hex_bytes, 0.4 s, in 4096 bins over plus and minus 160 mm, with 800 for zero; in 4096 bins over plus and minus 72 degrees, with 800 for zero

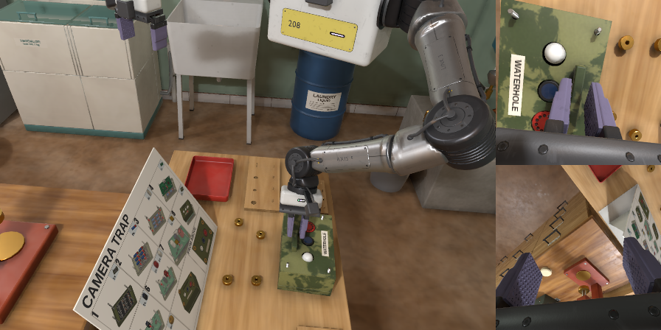R -233 331 872, 0 100 0, 84 0 -55, 94. L 146 688 606, -6 91 -42, -99 -1 13, 19. Base. Camera 803, 3 63 78, 100 -4 0

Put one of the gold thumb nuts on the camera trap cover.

8008008008008008000009379168478EA73A5A1968800800800
